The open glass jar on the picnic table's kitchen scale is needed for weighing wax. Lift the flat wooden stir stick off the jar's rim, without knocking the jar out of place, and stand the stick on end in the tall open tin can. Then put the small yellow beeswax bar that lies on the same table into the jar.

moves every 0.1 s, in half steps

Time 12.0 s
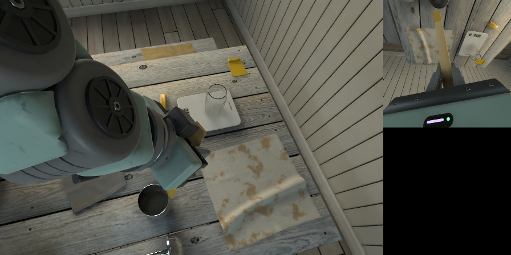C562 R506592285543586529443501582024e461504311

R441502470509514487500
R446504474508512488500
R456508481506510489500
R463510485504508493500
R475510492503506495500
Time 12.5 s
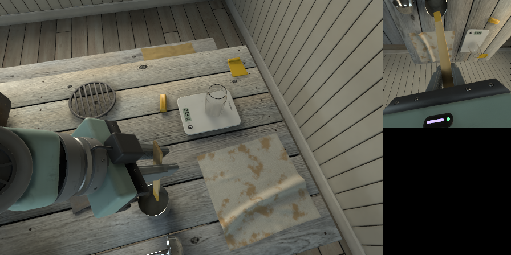C562 R494594280554579529451501587024e446507304

R483510493502504496500e477498488
R492506498e488496494
hold
hold
hold
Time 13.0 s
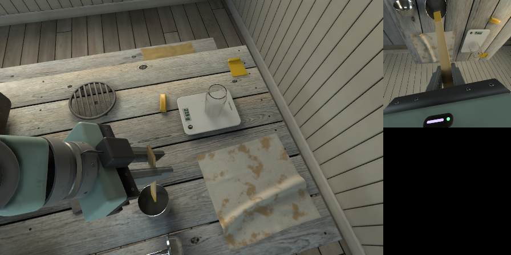C562 R492595279555578529452501588024e443507303

R500510500
R500518500
R502528501
R504534502
R503544499
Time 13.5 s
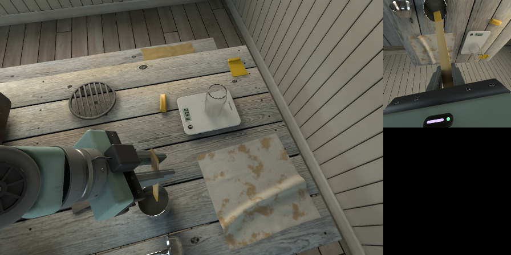C562 R493602280555578530452501588024e444511301

R505550498
R508556502
R509556505
R509554505
R509554505
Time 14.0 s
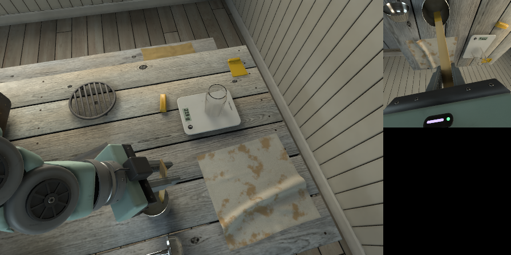C562 R495616281555578530452501588024e445522299

R504552505
R504542502
R503530499
R502522501
R500510500
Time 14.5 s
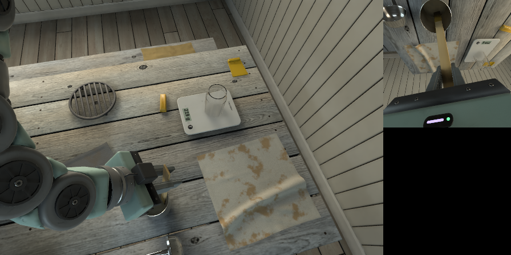C562 R496626281555578529452501588024e446531299

R500502500500502500500
hold
hold
hold
R498502499
R498506499
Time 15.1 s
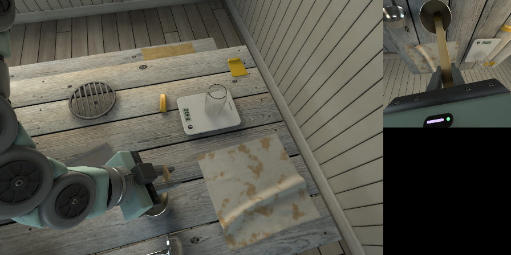C562 R495626281555578529453501588024e446531299

R500508500
R500506500
R502504501
hold
R500502500
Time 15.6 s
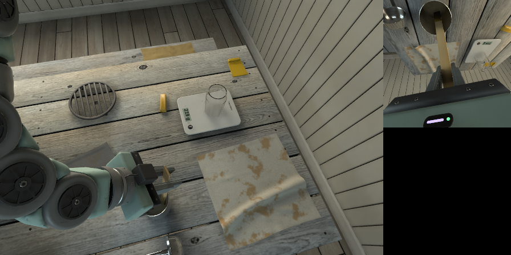C562 R496627281555578529453501588024e446533299

R500504500
R500504500
R500500500
hold
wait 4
R500500500500500500519
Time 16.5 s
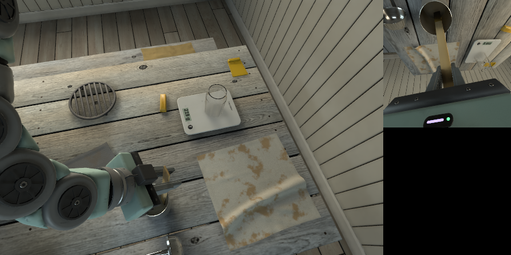C562 R495628281555578529453501588024e445533299

hold
hold
hold
hold
hold
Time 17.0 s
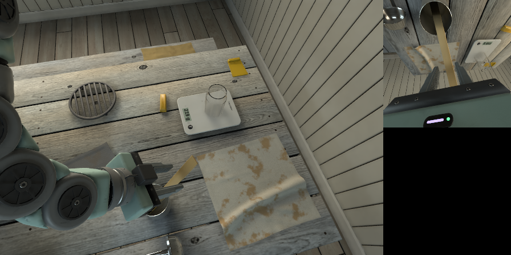C562 R495628281555578529453501588043e445533299

R500500500500500500508
R496494498
R493488496
R488482492
R483476489
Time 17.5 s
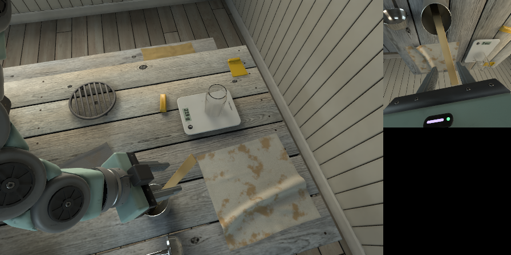C562 R494625280555578529453501588051e445531299

R476468485
R473462486
R473464486
R476470490
R483478493
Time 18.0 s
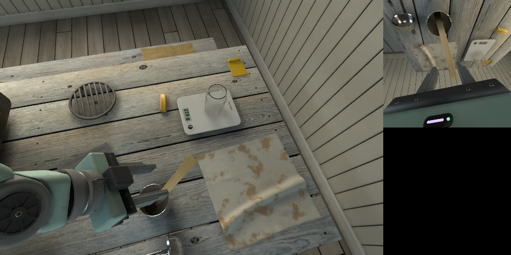C562 R487616276555578528453501588051e441525299

R488484496
R493492496
hold
hold
hold
R495506506499498502500e502490501
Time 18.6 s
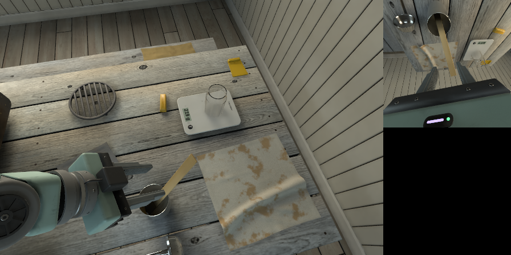C562 R486614276555578529453501588051e439524298

R490512515497494505500e504486497
R488518523496492507500e506478501
R485524528494490508500e504476497
R482534536492488512500e504472500
R482540540490486515500
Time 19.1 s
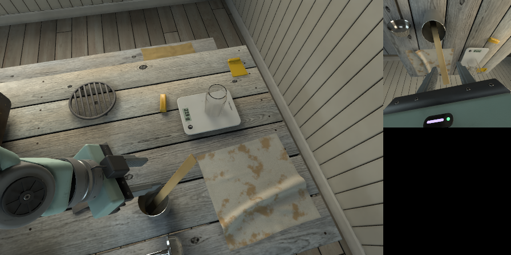C562 R482620282547583529446502584051e440519298

R483550545488484519500
R483558545486484522500
R488558545484484523500
R492558541482484522500
R499556538482486522500
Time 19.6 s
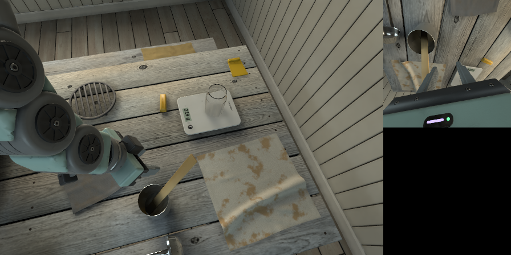C562 R479635294527594522434501575051e449520306

R500556534480486521500
R505552530478486520500
R504550531478486520500
R506544532478488520500
R508540529478488520500
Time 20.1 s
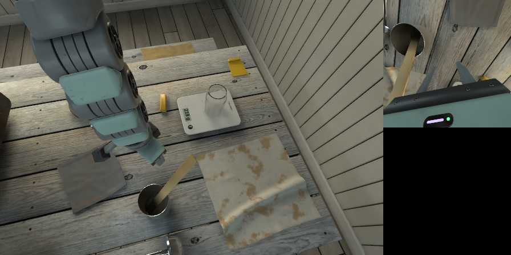C562 R479649303507599507425501566051e464526320

R508538529476486519500
R504534527476486519500
R504530531477488518500e552538595
R508526531476488517500e550534596
R507524535474486516500e545536600
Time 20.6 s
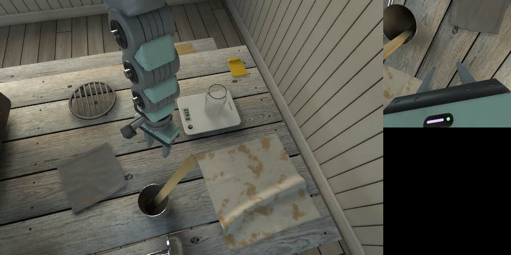C562 R481658311492599487417501556051e478535342

R507520538474486516500e542540610
R507516542474486516500e539542617
R505512543474486516500
R502508544475486514500
R502506548475484514500
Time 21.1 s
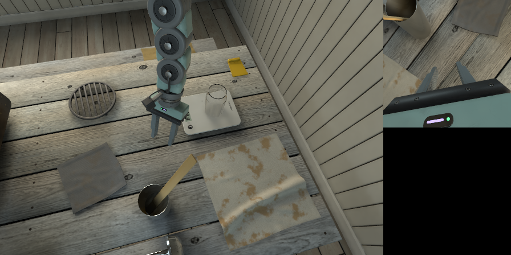C562 R483662322483592464410501544051e486545372

R498504551473484513500
R497502555472484510500
R497500557473482509500
R499498563473482509500
R496498568473482509500
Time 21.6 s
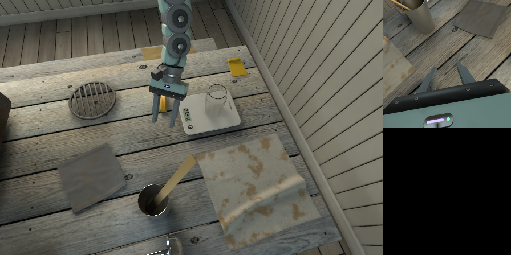C562 R483663337484579441404501528051e482557405

R493498571474482507500
R491502574475480505500
R493508582477480506500
R492510581478480504500
R492512577478480502500
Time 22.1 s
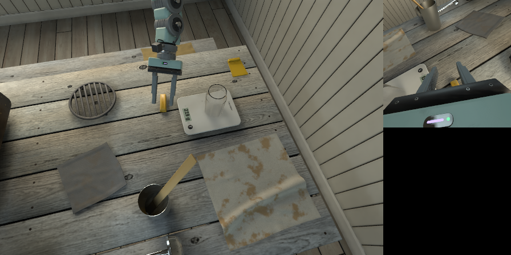C562 R481664358493564424400501510051e468569436

R492516572483482502500
R497518566488484501500
R495518549491488500500
R494518537491490500500
R498516526494492499500
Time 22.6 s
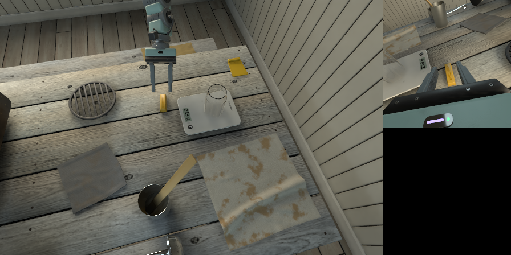C562 R479669373504555416400500496051e456580450

R499510520
R499506511500498500500
hold
hold
hold
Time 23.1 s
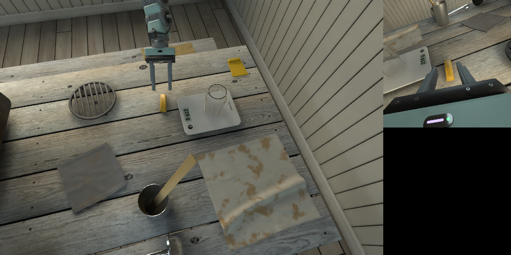C562 R479670376506554416400501494051e454582451

R502502501
R501504498500500500497
R500508496
R501510494
R502514492
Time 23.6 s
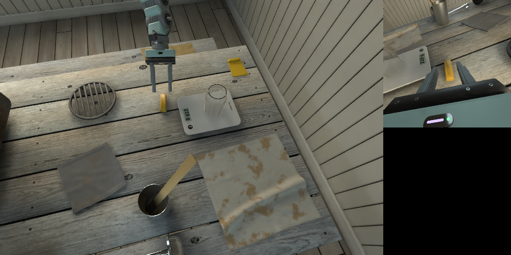C562 R479672375505554416400500494048e454583450

R502516492500500500495
R502518492
R500522491
R498522490
R501518494500500500497
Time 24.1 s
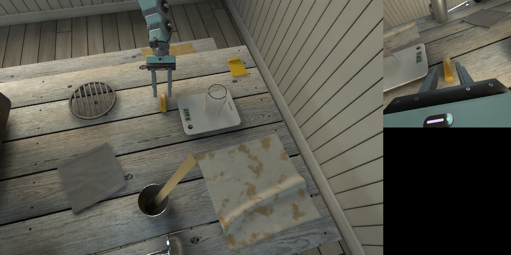C562 R479678373505553415400500494042e453589445

R503516499
R499514497
R497512496
R501508498
hold
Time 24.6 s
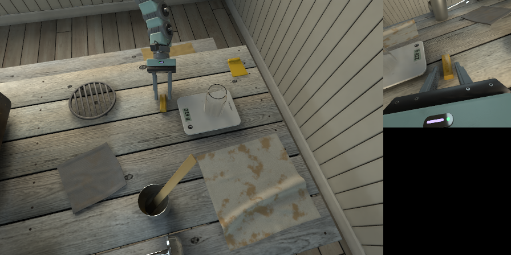C562 R479681372505553415400500494042e452592442

R502500501500498500497
R502500501500498500493
hold
hold
hold
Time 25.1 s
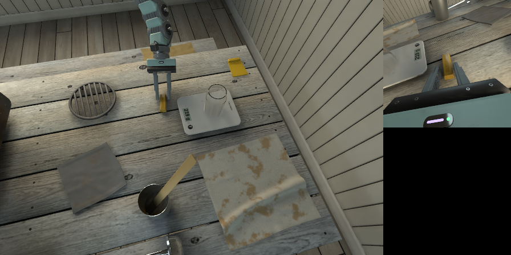C562 R479681372506553415400500493035e452592442

R499500502500500500493
hold
R500500500500500500493
hold
R500498500500502500493
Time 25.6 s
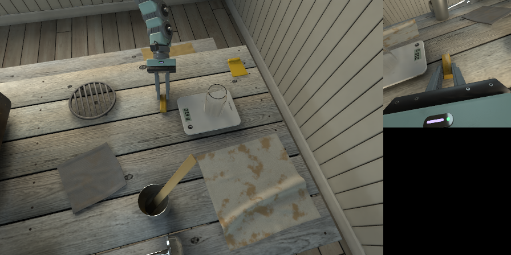C562 R479681372506553415400500494024e452592442

hold
R500500500500500500493
R500500500500500500504
R500500500
hold
